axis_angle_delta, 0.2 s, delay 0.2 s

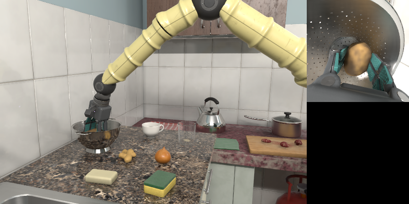R 721 -829 63, 13 -32 -94, 35 -87 35, 65. Camera 974 207 388, -45 -88 -18, -89 46 0

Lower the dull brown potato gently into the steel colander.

position: 0.0 0.0 -1.0; gripper: 5.6
